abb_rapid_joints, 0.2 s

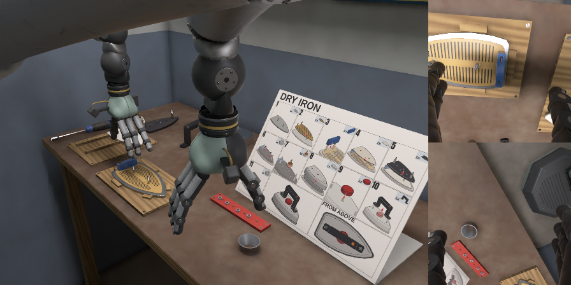R joints 123 62 -130 132 -72 4 1, 390 -304 188, 0 0 -100, -91 42 0, 126, tips 0 -75 145, 23 74 147, 0 74 147, -23 74 147. L joints 93 42 -110 109 -72 -3 67, 480 212 104, 0 0 -100, -1 100 0, 126, tips 0 72 147, 23 -72 148, 0 -72 148, -23 -99 133. Torso joints 785. Base. Camera 61 -679 550, 59 69 -43, 76 -65 -1
T_ROB_R: MoveAbsJ [122.6,61.6,-129.9,132.1,-72.2,4.1,0.8], vmax, fine, tool0;
T_ROB_R: g_MoveTo 126.1;
T_ROB_R: Set_thumb [0.0,-75.3,145.1];
T_ROB_R: Set_index [23.0,73.7,146.7];
T_ROB_R: Set_middle [0.0,73.7,146.7];
T_ROB_R: Set_ring [-23.0,73.7,146.7];
T_ROB_L: MoveAbsJ [93.4,41.9,-110.5,108.8,-72.0,-3.4,66.6], vmax, fine, tool0;
T_ROB_L: g_MoveTo 125.8;
T_ROB_L: Set_thumb [0.0,71.6,146.8];
T_ROB_L: Set_index [23.0,-71.8,147.6];
T_ROB_L: Set_middle [0.0,-71.9,147.7];
T_ROB_L: Set_ring [-23.0,-98.6,132.7];
Set_torso [784.8];
Set_base [0.0,0.0,0.0];

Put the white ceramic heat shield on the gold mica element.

T_ROB_R: Set_index [23.0,73.6,146.8];
T_ROB_R: Set_middle [0.0,73.6,146.8];
T_ROB_R: Set_ring [-23.0,73.6,146.8];
T_ROB_L: g_MoveTo 126.1;
T_ROB_L: Set_thumb [0.0,75.5,144.8];
T_ROB_L: Set_index [23.0,-73.6,147.2];
T_ROB_L: Set_middle [0.0,-73.7,147.4];
T_ROB_L: Set_ring [-23.0,-102.5,128.9];
Set_base [0.0,-0.1,0.0];
